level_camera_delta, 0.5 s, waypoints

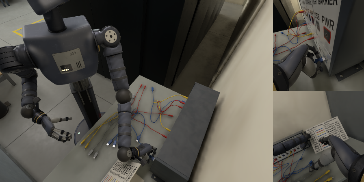R -331 737 353, 87 46 19, 30 -20 -93, 96, tips 15 -12 123, 21 106 124, 4 106 125, -13 107 122, -28 104 102. L 119 924 253, 43 86 -26, -58 5 -81, 5, tips 17 -33 106, 21 -60 108, 6 -45 62, -10 -43 56, -22 -42 51. Base. Camera 979, 2 77 64, 100 -3 0

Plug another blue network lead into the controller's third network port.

R500500499t500500500i500500500m500500500r500500500l500500500 L505499491500500500495t504477485i503523483m500500500r500500500l500500500 B500500500
